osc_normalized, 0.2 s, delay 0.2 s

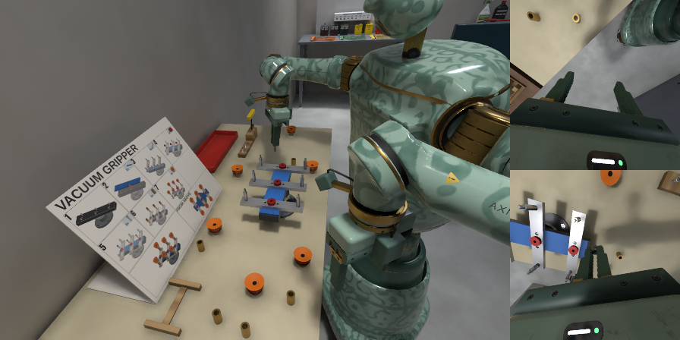R 376 -173 151, 9 2 -100, 5 -100 -2, 9. L 361 356 182, 0 -1 -100, -98 -22 0, 74. Base. Camera 545 597 566, -10 -83 -55, -98 17 -7

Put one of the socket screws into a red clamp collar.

[-0.031, 0.124, -0.003, 0.001, -0.030, 0.212, 1.00, 0.000, 0.000, 0.000, 0.000, 0.000, 0.000, -0.35, 0.000, 0.000, 0.000]
